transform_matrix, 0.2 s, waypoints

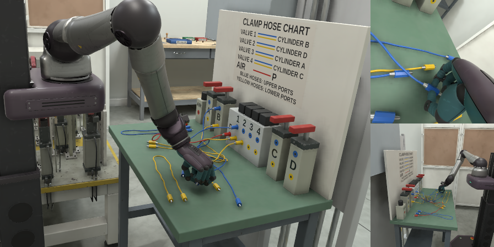R 373 -251 871, 1 -1 -100, 63 -78 1, 0, tips 18 36 105, 18 58 108, 7 45 62, -10 43 56, -22 42 51. Base. Camera -162 -1027 1393, 49 81 -33, 86 -50 7
matrix: 0.776 0.631 0.006 0.373 0.631 -0.776 -0.005 -0.251 0.001 0.008 -1.000 0.871; gripper: 0.000; thumb: 0.018 0.036 0.105; index: 0.018 0.058 0.108; middle: 0.007 0.045 0.062; ring: -0.010 0.043 0.056; little: -0.022 0.042 0.051
base: 0.000 0.000 0.000

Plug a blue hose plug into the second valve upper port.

matrix: 0.783 0.622 0.005 0.369 0.622 -0.783 -0.004 -0.249 0.001 0.006 -1.000 0.859; thumb: 0.022 0.060 0.089; index: 0.025 0.033 0.089
